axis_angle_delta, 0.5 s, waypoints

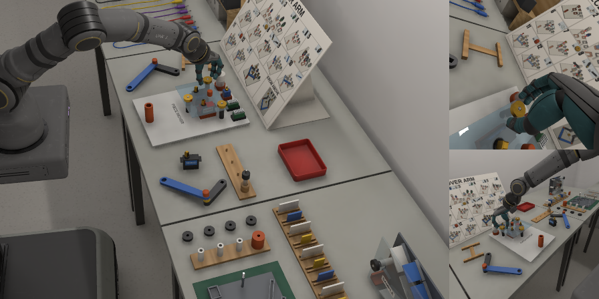R 564 180 65, -2 -2 -100, 79 62 -3, 36, tips 13 15 104, 18 64 105, 4 62 104. Camera 353 -1159 1134, 14 69 -71, 99 -16 4

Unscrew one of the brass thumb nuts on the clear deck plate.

position: 0.3 -0.3 0.6; rotation: 0.00 -0.03 -1.00 59.4; gripper: 3.6; thumb: 0.0 0.1 0.0; index: 0.0 0.0 0.0; middle: 0.0 0.2 0.0
